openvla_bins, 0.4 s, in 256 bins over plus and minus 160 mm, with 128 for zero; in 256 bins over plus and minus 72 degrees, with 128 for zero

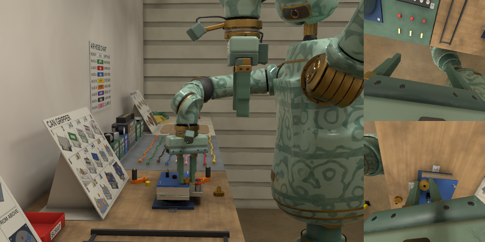R 14 161 1123, 0 99 12, -96 3 -29, 22. L 106 -26 722, -1 99 12, 8 -12 99, 110. Base. Camera 384, 0 -99 -12

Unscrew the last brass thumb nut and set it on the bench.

128 128 128 128 46 119 0 128 128 128 128 128 128 255 128 128 128
